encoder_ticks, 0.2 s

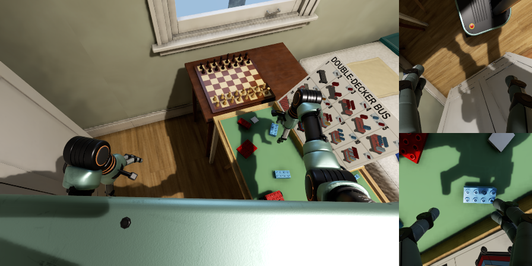R joints 21 16 67 15 -88 7, 520 -366 72, 0 0 -100, 97 -23 0, 86, tips 0 -52 145, 12 51 146, -12 51 147. L joints -26 12 141 11 -114 -11, 258 257 196, 0 0 -100, -93 36 0, 126, tips 0 75 145, 12 -74 147, -12 -74 147. Torso joints 835. Base. Camera 116 1 816, 46 1 -89, 2 -100 0
2282,2227,2809,2216,1045,2132,86,0,-52,145,12,51,146,-12,51,147,1756,2180,3650,2178,746,1918,126,0,75,145,12,-74,147,-12,-74,147,835,0,0,2048

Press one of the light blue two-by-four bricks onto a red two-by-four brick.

2283,2225,2801,2212,1053,2147,86,0,-52,145,12,52,146,-12,51,147,1756,2180,3650,2178,746,1918,126,0,75,145,12,-74,147,-12,-74,147,835,0,0,2048
